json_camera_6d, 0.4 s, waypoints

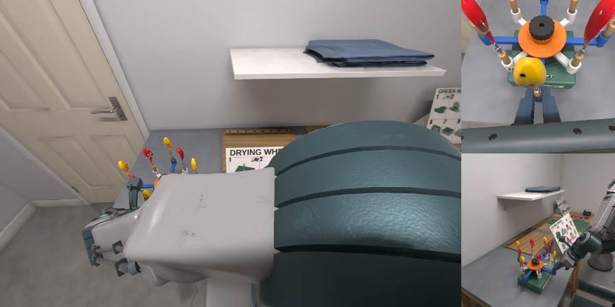R -229 175 506, -10 14 99, 98 -12 12, 11. Base. Camera 616, 0 -72 -69
{"arm": {"position": [-0.229, 0.175, 0.506], "rotation": [-0.139, -0.982, 0.123, 0.985, -0.125, 0.119], "gripper": 0.011}, "base": [0.000, 0.000, 0.000]}

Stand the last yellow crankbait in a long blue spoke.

{"arm": {"position": [-0.228, 0.175, 0.507], "rotation": [-0.140, -0.982, 0.125, 0.985, -0.126, 0.119], "gripper": 0.021}, "base": [0.000, 0.000, 0.000]}
